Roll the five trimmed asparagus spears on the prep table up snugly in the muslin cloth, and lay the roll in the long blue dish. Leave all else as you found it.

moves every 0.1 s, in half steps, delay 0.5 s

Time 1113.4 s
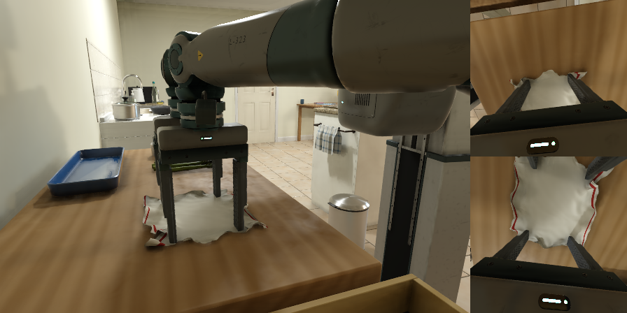C514 R475559390500600500406500467103e488482474 L486559354500600500405500469099e547490294

hold
hold
hold
R501508506500500500503 L504508498498500499503
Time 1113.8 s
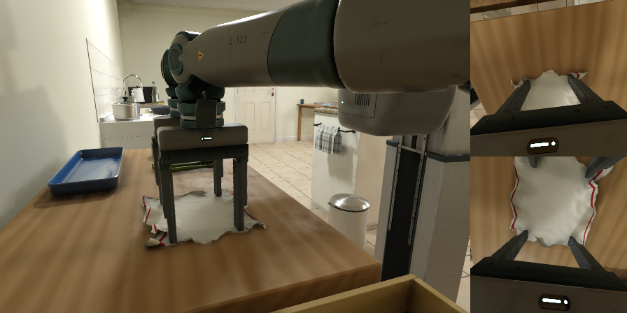C514 R474559391500600499405500468106e488482474 L486559354500600500405500469099e547490294

R500506507 L505508496
R500508507 L505508496498500499504
R499508509 L506506494
R499508512501500498505 L507508493501500498503
R499508512 L507508493
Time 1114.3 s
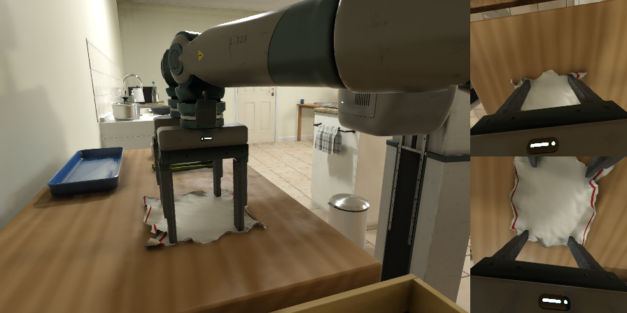C514 R475559391500600500405500468104e488482474 L486559353500600500405500469100e547490294

hold
R499508509
hold
R500508507
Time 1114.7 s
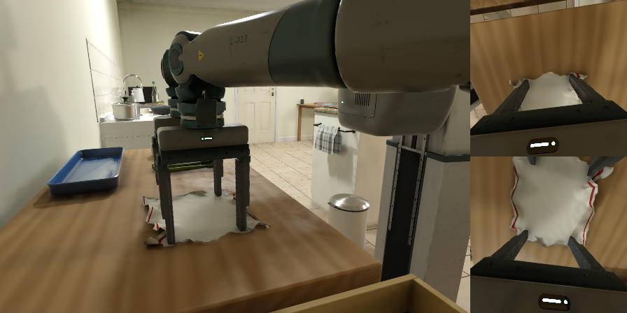C514 R474559391500600500405500467112e488482475 L486559353500600500405500469108e548490294

hold
hold
R500508507503500499505 L505508496498500499503
R500508507502502501500
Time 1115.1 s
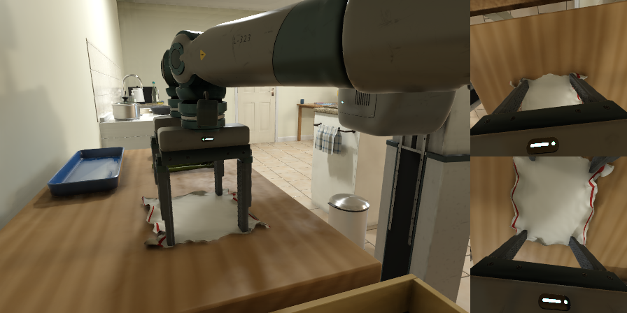C514 R474559392500600499406500467112e488482476 L487559352500600501405500469108e549490294

R499508509 L506506494498498499504
L506508494
R496508509500502500500 L506508494498500499503
R496508509 L504508493
R496508509500502500505
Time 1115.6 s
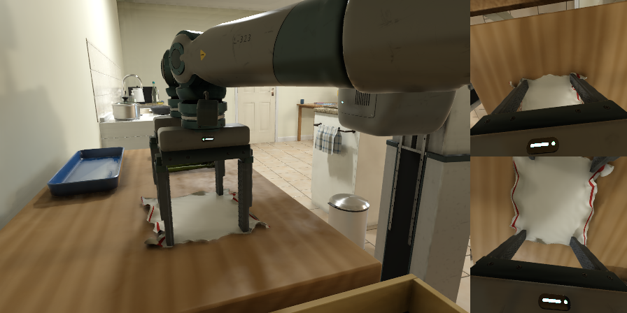C514 R474559392500600500406500467117e488482476 L487559352500600500405500469111e549490294

hold
R498508506502500501497
hold
hold
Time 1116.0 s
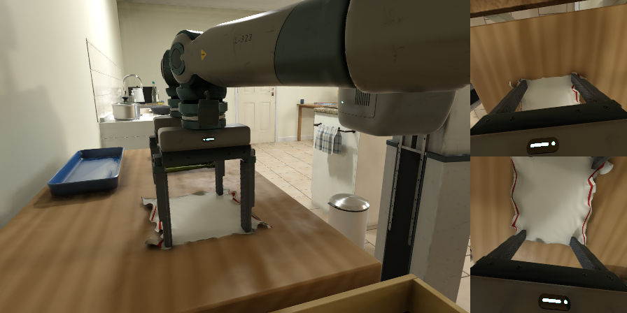C514 R474559393500600500405500468117e487482476 L487559351500600500405500469117e549490293

hold
hold
hold
R501508506500500500505 L505508496500498500505
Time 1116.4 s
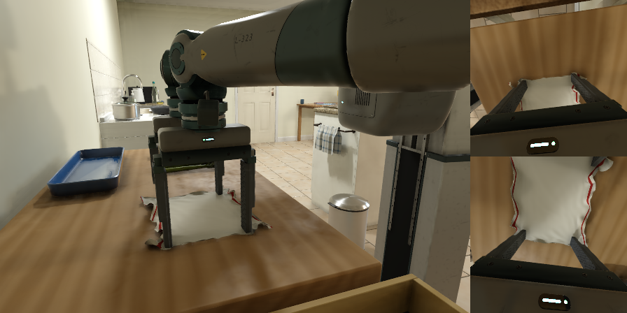C514 R474559393500600500405500468119e487482477 L487559351500600500405500469117e549490293

R500508507 L506508494
L506508494
R499508509500500500497 L504508493498500499497
R498508511 L506508492
R498508511502500501504 L506508492498502499504
hold
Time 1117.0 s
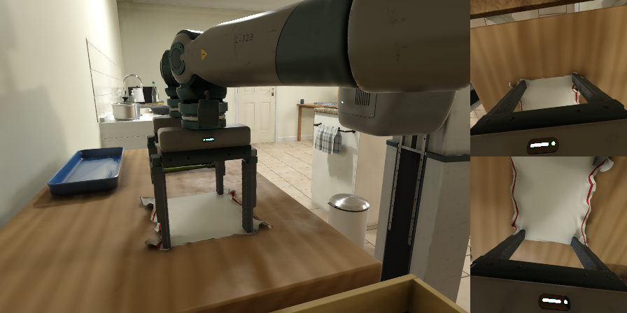C514 R474559393500600500405500468123e487482477 L487559351500600500405500469122e549490293

hold
hold
hold
hold
